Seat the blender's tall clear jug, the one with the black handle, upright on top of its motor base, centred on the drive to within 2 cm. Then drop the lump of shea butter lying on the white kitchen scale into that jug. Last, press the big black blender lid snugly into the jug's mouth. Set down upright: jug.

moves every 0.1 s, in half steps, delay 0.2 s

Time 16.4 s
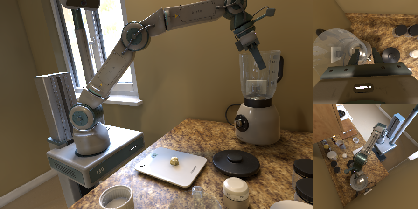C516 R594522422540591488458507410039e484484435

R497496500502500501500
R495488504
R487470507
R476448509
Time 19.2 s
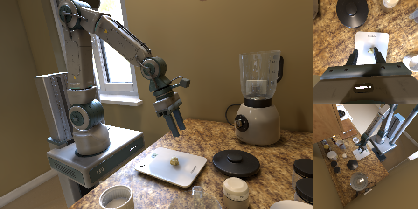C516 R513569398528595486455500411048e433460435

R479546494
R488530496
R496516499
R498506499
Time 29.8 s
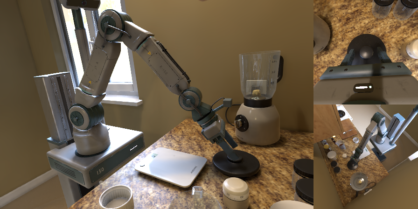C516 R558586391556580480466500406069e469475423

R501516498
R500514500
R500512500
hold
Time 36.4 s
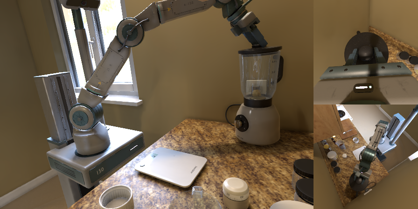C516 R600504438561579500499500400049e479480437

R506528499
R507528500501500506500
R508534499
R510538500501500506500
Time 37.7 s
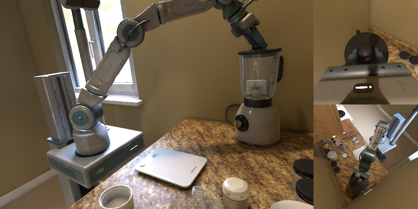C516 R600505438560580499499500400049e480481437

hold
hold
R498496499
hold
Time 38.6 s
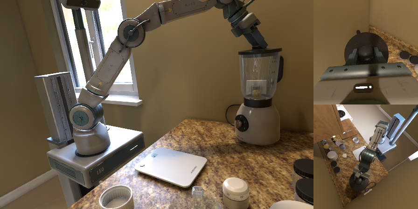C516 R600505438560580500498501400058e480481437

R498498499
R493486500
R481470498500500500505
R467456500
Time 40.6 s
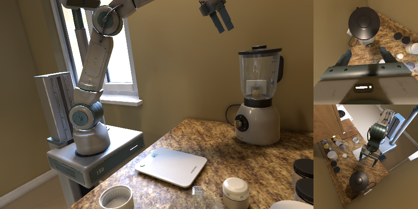C516 R567487438545589499498500400089e460468438

hold
hold
hold
hold
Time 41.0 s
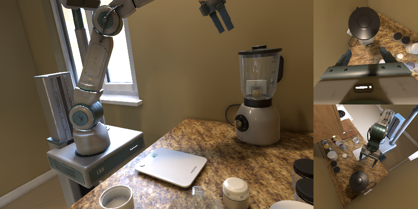C516 R567487438545589499498500400089e460468438

done
